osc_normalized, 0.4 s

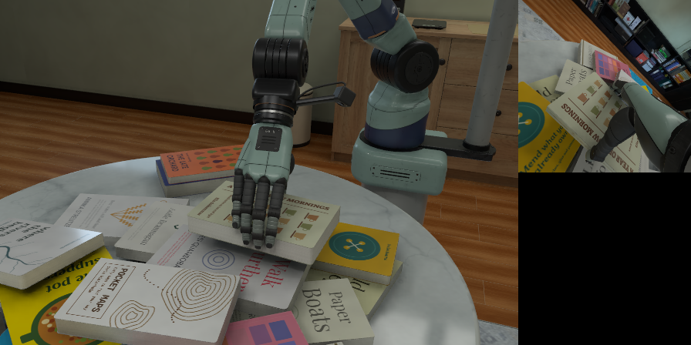R 147 581 115, 0 0 -100, -14 99 0, 96, tips 15 -23 117, 21 119 115, 5 115 121, -13 111 119, -28 109 99. Camera -39 1197 505, 29 -85 -44, -94 -33 1

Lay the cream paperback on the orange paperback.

[0.198, -0.262, -0.004, 0.003, -0.001, 0.179, -1.00, 0.003, -0.009, -0.007, 0.000, 0.000, 0.000, 0.000, 0.000, 0.000, 0.000, 0.000, 0.000, 0.000, 0.000, 0.000]
